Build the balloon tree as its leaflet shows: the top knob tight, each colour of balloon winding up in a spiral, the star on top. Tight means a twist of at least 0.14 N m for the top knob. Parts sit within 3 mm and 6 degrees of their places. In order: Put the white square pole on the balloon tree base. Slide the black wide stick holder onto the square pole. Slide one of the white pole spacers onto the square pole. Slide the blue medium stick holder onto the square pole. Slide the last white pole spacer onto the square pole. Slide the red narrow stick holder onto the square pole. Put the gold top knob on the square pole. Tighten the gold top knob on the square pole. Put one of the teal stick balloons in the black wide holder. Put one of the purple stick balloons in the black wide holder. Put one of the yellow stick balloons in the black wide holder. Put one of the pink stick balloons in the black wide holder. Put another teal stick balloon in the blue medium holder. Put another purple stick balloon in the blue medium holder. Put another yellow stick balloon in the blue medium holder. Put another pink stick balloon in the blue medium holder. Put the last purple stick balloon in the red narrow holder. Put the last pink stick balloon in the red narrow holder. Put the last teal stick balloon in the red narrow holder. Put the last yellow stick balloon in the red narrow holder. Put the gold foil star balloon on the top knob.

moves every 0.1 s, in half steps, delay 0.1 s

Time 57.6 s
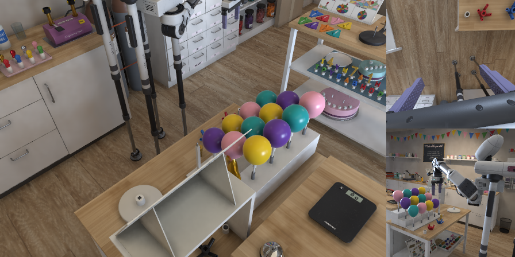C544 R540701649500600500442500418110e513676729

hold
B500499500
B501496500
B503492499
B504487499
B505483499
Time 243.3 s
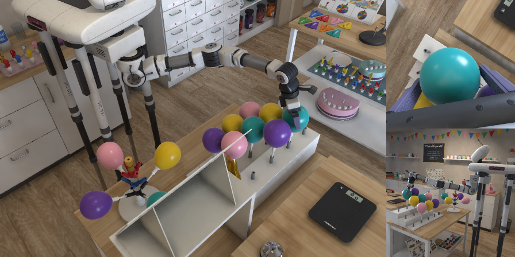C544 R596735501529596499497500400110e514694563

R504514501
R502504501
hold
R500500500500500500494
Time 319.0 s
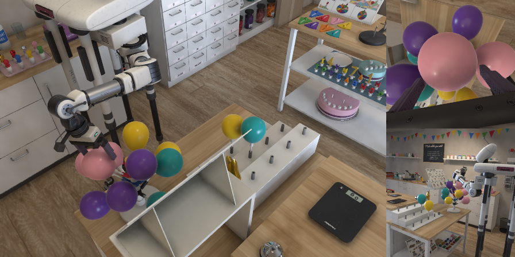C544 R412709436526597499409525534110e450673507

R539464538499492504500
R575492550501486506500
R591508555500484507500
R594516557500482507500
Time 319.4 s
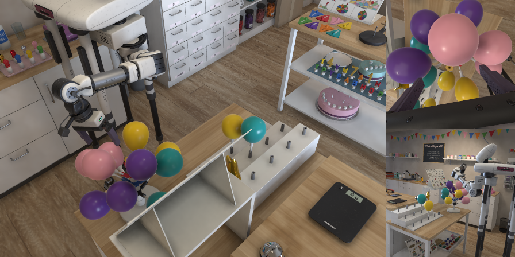C544 R419701443524597500407523529110e458668512

R596518559500482507500
R596518559500482507500
R595518556502482508500
R595516556502480508500
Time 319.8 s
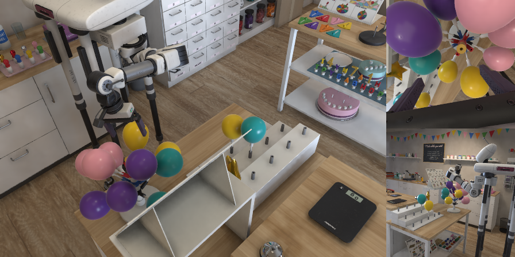C544 R439704455518598502403518517110e479670525

R595518556500480507500
R596518554498480506500
R598518551498482506500
R599518546498480503500
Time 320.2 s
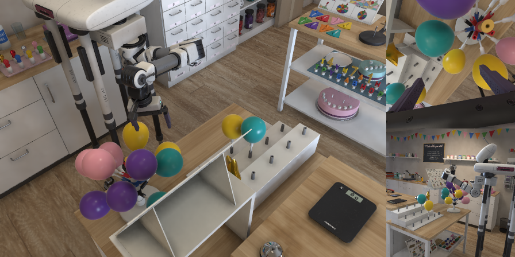C544 R459708467513599503401512503110e494674541

R600522545498480503500
R599522542496478502500
R602524539496478502500
R602522534494478501500
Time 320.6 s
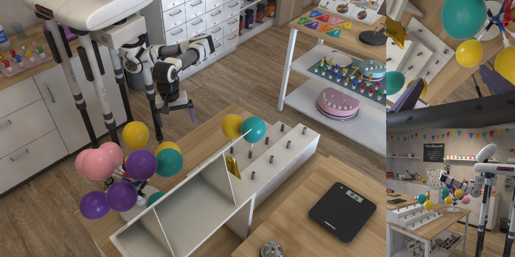C544 R479712476509600502401509488110e503678557

R603524532494478501500
R605524534494478501500
R604524535493476500500
R603526537489476498500
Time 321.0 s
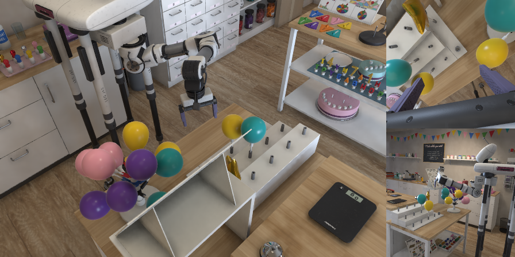C544 R501717484508600500404507472110e508683570

R602528539488476497500
R600532540485474497500
R599532542483474496500
R598530544482474495500
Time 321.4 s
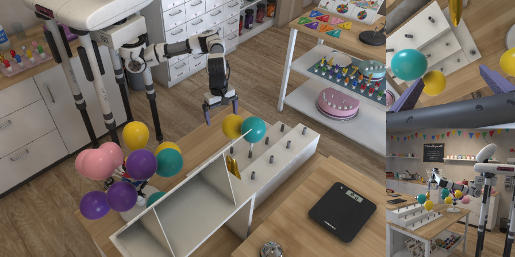C544 R523723492510599492411505455110e511689584

R597530543480472494500
R593532540480472494500
R589534535483476493500
R567528525489482495500
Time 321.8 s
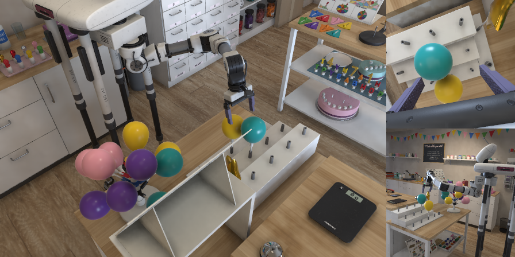C544 R543730501516597481422501438110e512696597

R533514512
R508502503498498499500
hold
hold
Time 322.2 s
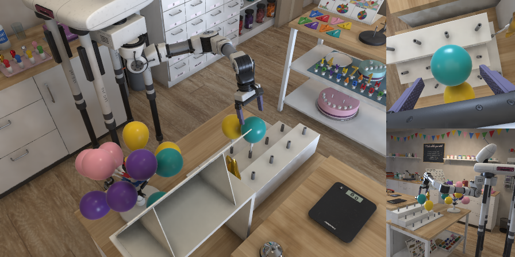C544 R552733505519596478427499432110e511699601

hold
hold
R498500499
hold
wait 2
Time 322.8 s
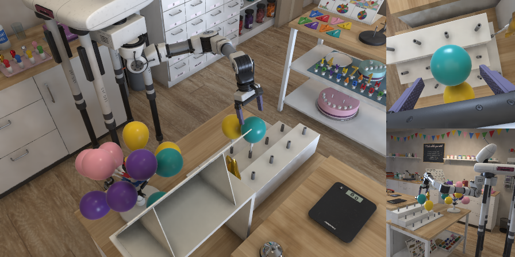C544 R552733504519596478427499432110e511699601

R503522495
R507542490
R508550488
R508542488
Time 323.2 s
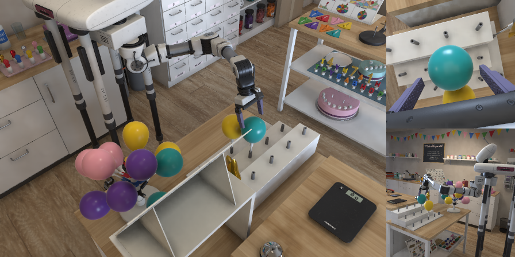C544 R552739503519596478427499432110e512701600

R508538491
R508536491
R507536493
R506534492
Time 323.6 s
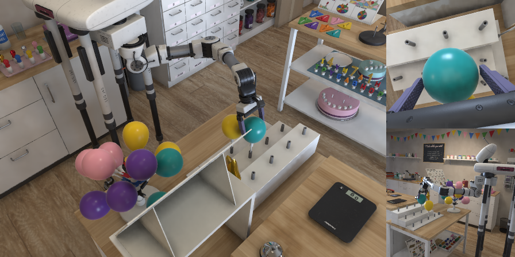C544 R554747501519596478427499432110e512705598

R504530493
R504524493
R502514497
hold
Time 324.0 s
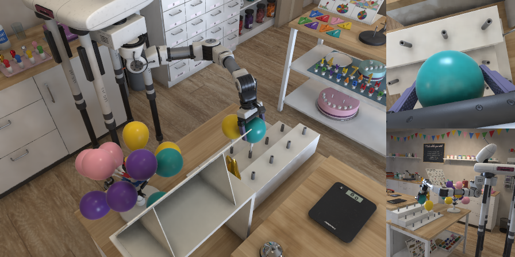C544 R555753500519596478427499432110e513708597

hold
R502498501500500500494
hold
R500500500
hold
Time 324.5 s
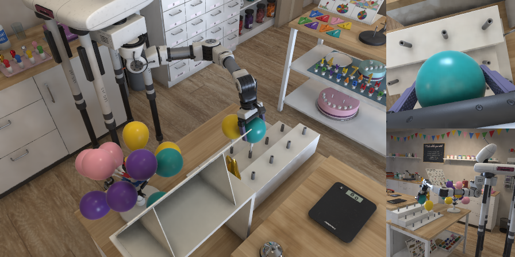C544 R555753500519596478427499432110e513708597

R500500500500500500494
hold
R500496500
R500474500
R502450501
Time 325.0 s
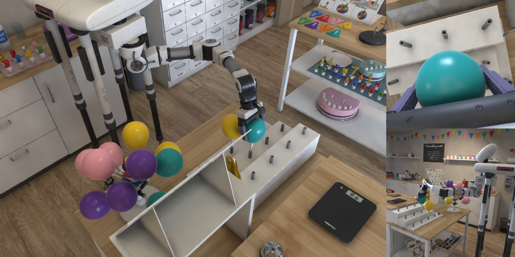C544 R555752500519596478427499432106e513708597

R502434501
R500438500
R500460500
R500486500
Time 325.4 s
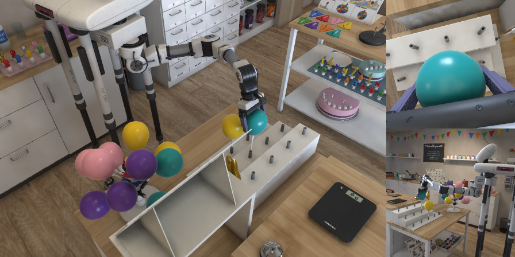C544 R555740500519596478427499432106e512702596

hold
hold
R475472491499496504500
R446444483498492506500
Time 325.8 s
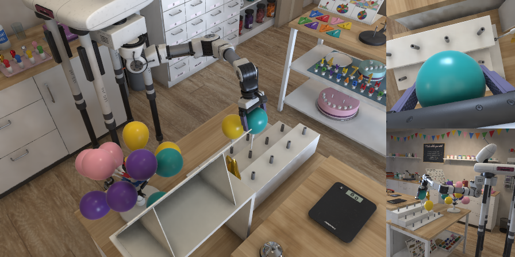C544 R555739500519596478427499431106e512701596

R417434481498490511500
R400444484497490512500
R394448482496488514500e498482492
R392448481497486515500
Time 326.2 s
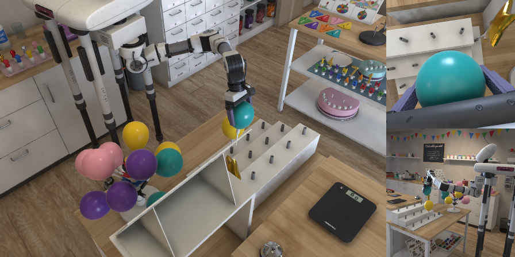C544 R537726496514596477433492426106e512695595

R393450477497486515500
R393452472496486514500
R394454468494486513500
R393458465493486514500
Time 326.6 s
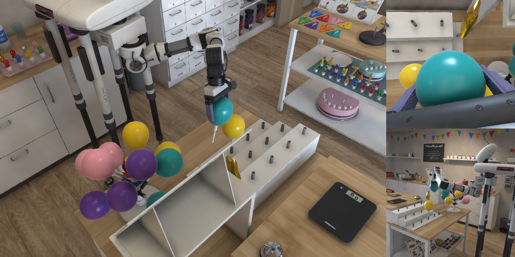C544 R515716491508597475442484420106e511690592

R393462465493484514500
R392464464493484514500
R392470464493484514500
R392478464491482513500
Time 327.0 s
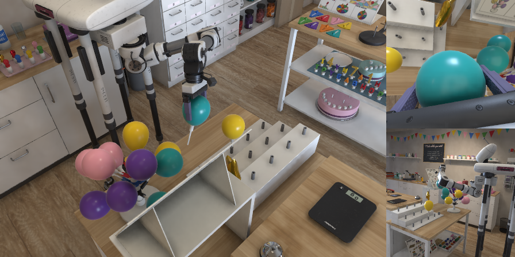C544 R492708483502596471454475415106e510684584

R389484465491482513500
R386486465490482515500
R386488465490482515500
R395492466489484512500
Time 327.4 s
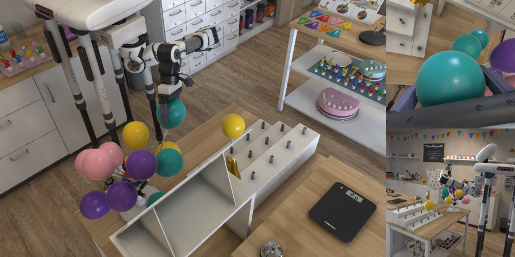C544 R469704476497593464469465412106e508679575

R419508470492488509500
R447522475
R477520485498498503500
R494508494
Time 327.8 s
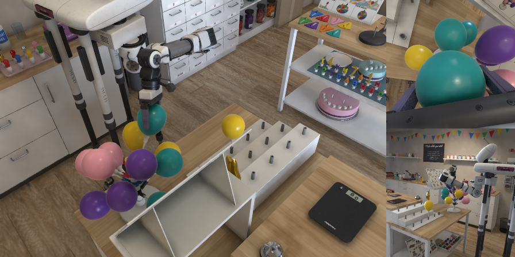C544 R454707470495591460477460411106e505676567

hold
hold
hold
R498508496
R496514492502500501500
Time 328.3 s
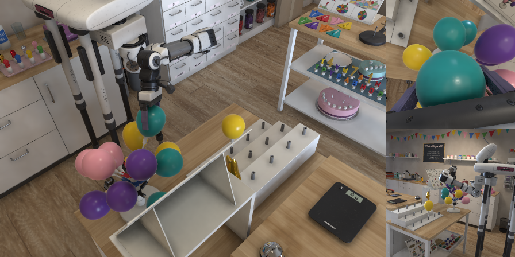C544 R454707470494591459478459411106e505676566

R494516491
R496516492
R494518494
R494520494
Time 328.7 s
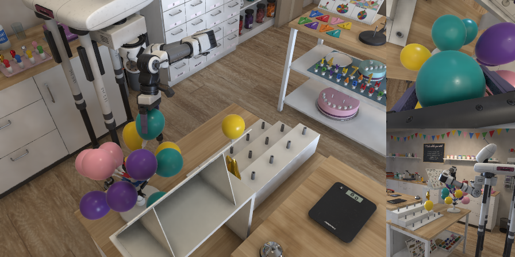C544 R453710468494592460478460411106e505677564

R493524493
R492528494499500502500
R492530494496500502500
R493528493
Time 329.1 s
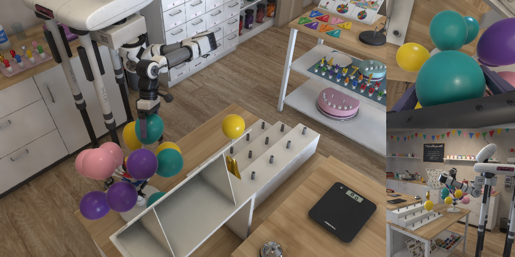C544 R451715467493591460478459411106e505679563

R496518495499500502500
R497506498
hold
hold
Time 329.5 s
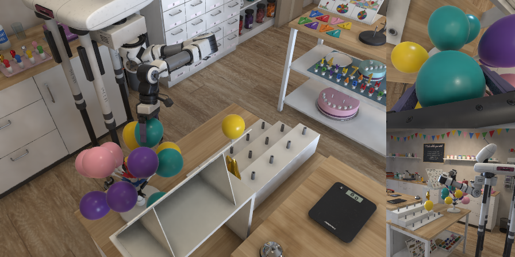C544 R450719466493591458479458412106e506681563

hold
R498502499500500500514
hold
R497502501
R484496506
R471482514
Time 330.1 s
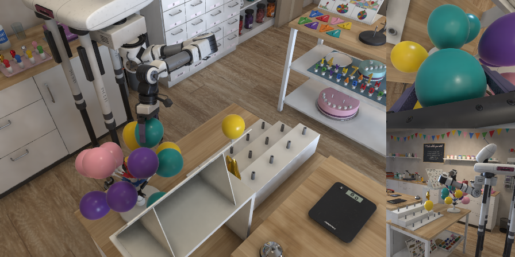C544 R450719466493591459479458412110e506681562

R473462523
R484446528
R493434532
R501430534e500492514
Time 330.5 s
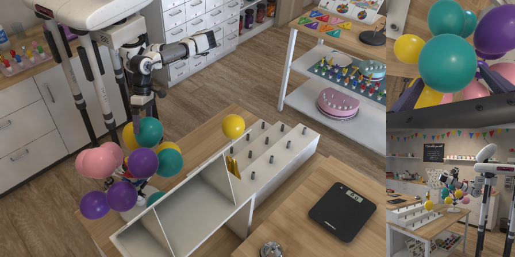C544 R445710471493591458479458412110e505677563

R520440542504496498500e507510514
R543458548507492497500e510510528
R567482559511488495500
R584502568512486493500
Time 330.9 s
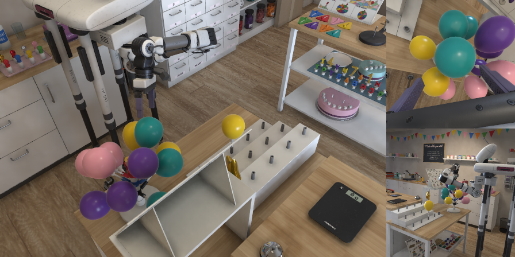C544 R451699480496592461481460410110e506677568

R591518570513486492500
R592526564514486490500
R592534554514488490500e503506572
R594542546514488490500e501506568
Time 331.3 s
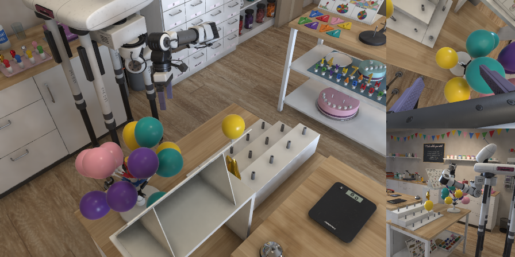C544 R469703494505595469488470405110e508679584

R597550538513490492500e501516556
R599558532513492492500
R597560531513492492500
R593560533512492489500
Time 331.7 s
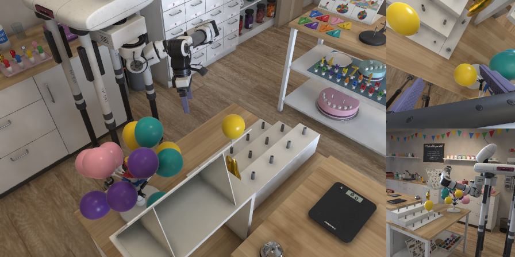C544 R490714502512597478493479402110e509683596

R591562536512494489500
R589562540512496489500
R587564543512496489500
R584564546512498489500
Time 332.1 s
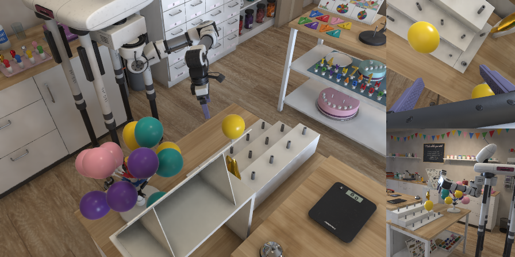C544 R509727510520597488496488401110e509688604

R584564551512498489500
R579564550511498491500
R566566539508498491500
R548564525506500494500
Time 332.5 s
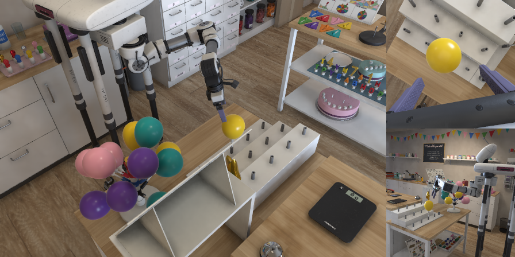C544 R526741520526596496497497400110e508693612

R526542512
R509516504501500498500
R500500500
hold
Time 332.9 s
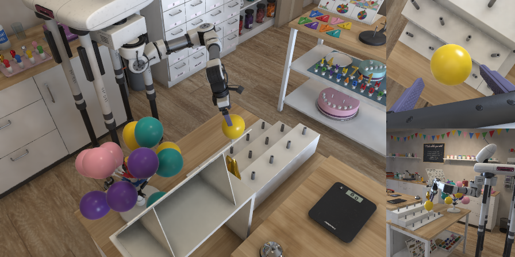C544 R531748523528596498497499400110e508696614

hold
hold
R507522497
R512544496
R514550497
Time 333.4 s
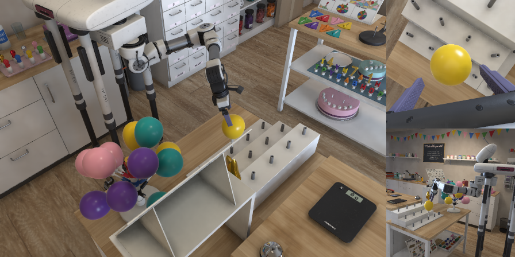C544 R531749522529596498497499400110e508697613

R513542499
R513538499
R513538499e503526495
R510536499
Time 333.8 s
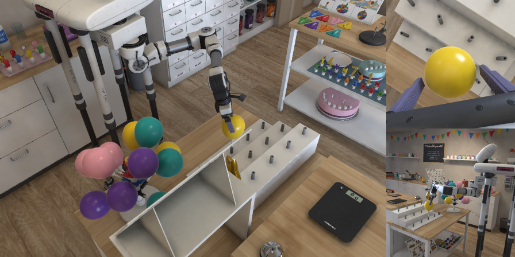C544 R534758522529596498497499400110e509701613

R510532499
R507528500
R506524499
R504514498
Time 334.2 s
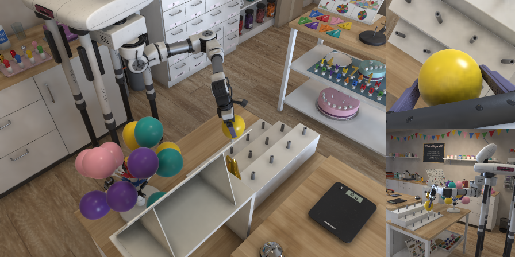C544 R536766522528596498497499400110e509706613

hold
hold
R499500502500498500494
hold
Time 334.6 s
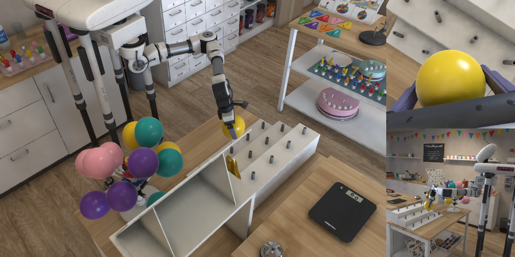C544 R536767522529596498497499400110e509707612

R500500500500500500500
R500500500500500500494
hold
hold
R500496500
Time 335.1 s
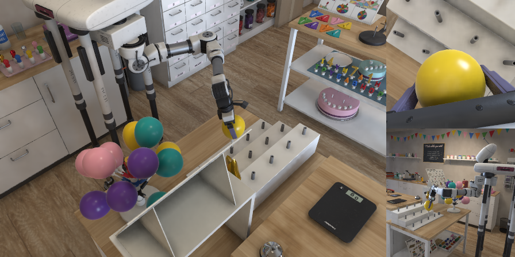C544 R536767522529596498498499400106e509707612

R501474498
R501448498
R500434500
R501438503
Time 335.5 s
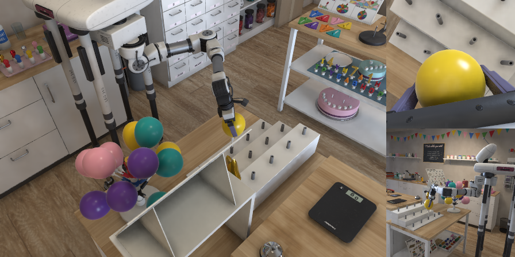C544 R536762522529596498498499400106e509704612

R501462503
R502486501
hold
hold
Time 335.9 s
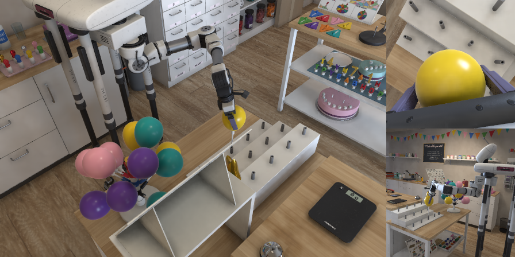C544 R536754522529596498498499400106e508699612

R492466497500504500500e499490497
R480432494499506502500
R451424484499516504500
R423438475500524507500
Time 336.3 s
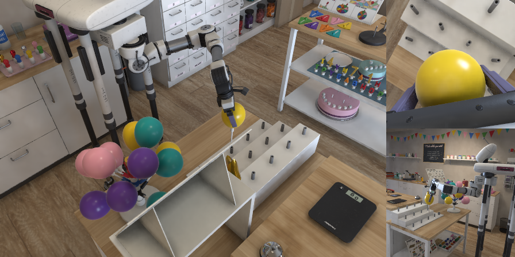C544 R535747521528596497495499400106e508697612

R406446469500530507500
R398448466499530509500
R397446468497532508500
R400444470498532506500
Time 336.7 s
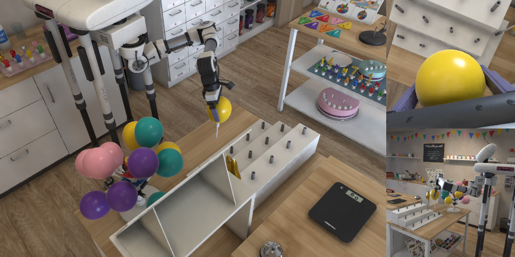C544 R516734515522597492476498403106e508691609

R402442471498532506500
R405440470498530503500
R408436472496530502500
R410432474496530499500
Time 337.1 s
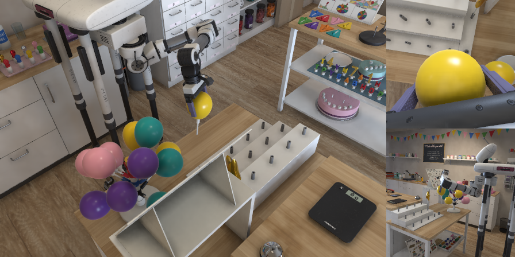C544 R496722509517598486455495411106e508685602

R414428474494530498500
R417426476493528496500
R418424475492528494500
R418424475493528493500
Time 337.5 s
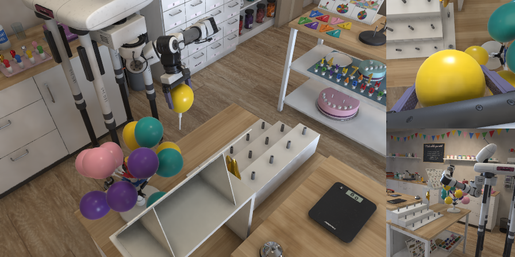C544 R478707504515597479437493423106e507677593

R418422475493528493500
R418422475493528493500
R416422475492530494500
R416424475493530493500
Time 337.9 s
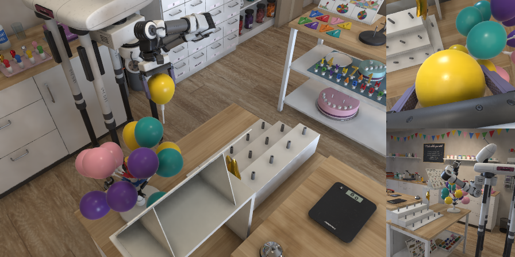C544 R461691498515594470422493438106e503667582

R418434475491528492500
R420446473491528489500e470474432
R423466471492528487500e475490421
R426484467491528484500e473488429
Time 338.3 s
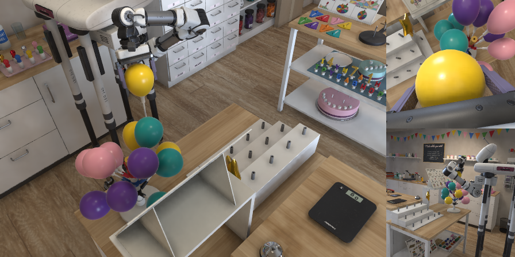C544 R443677493514591462410495456106e497659570

R429508465491526482500e472490438
R429526465490526479500e474504427
R433546460491526477500e474512423
R433562456491526475500e473522415
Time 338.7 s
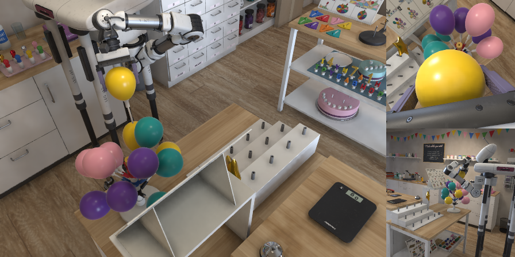C544 R428677486518587453404506474106e491658555

R434574454490526472500e466522417
R435576457489526473500e464532414
R446574462489524476500e467528430
R462570467493520481500e474522452
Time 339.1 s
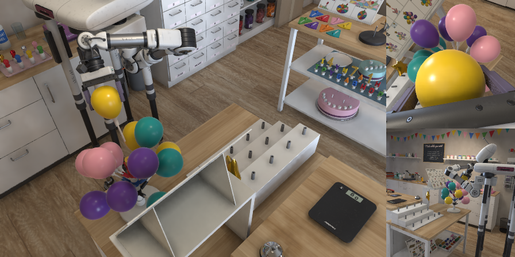C544 R414691476525579444403524491106e484662537

R485564476496512488500
R503554485
R508532491
hold
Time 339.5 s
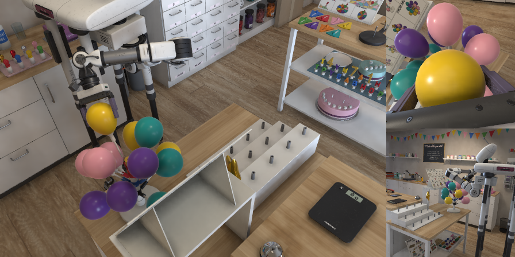C544 R410705471526574439406533499106e481666530

hold
hold
hold
R504506498
